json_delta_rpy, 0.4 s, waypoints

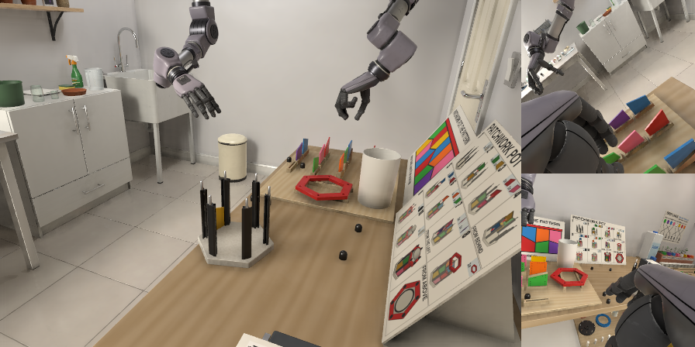R 349 12 183, -16 43 -89, 63 73 24, 96, tips 15 -12 123, 26 105 124, 5 106 125, -16 106 122, -40 102 103. L 199 428 188, 0 0 -100, 0 100 0, 18, tips 15 -30 124, 22 -63 125, 5 -63 125, -11 -40 66, -27 -38 60. Base. Camera 1261 576 426, -85 -36 -39, -40 92 2

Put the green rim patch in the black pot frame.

{"right": {"position": {"x": -0.1, "y": -0.2, "z": 0.0}, "thumb": {"thumb_x": -0.1, "thumb_y": 0.1, "thumb_z": 0.0}, "index": {"index_x": 0.0, "index_y": -0.1, "index_z": 0.0}, "middle": {"middle_x": 0.0, "middle_y": -0.1, "middle_z": 0.0}, "ring": {"ring_x": 0.0, "ring_y": -0.1, "ring_z": 0.0}}, "left": {"position": {"x": 2.6, "y": -5.7, "z": -116.4}, "rotation": {"roll": 0.3, "pitch": 0.2, "yaw": 0.5}, "thumb": {"thumb_x": 0.0, "thumb_y": 0.6, "thumb_z": 0.1}, "index": {"index_x": 0.1, "index_y": 0.0, "index_z": -0.1}, "ring": {"ring_x": 0.0, "ring_y": 0.2, "ring_z": 0.3}, "little": {"little_x": 0.0, "little_y": 0.0, "little_z": 0.1}}, "base": {"forward": -0.2, "left": 0.0, "turn_left": 0.0}}
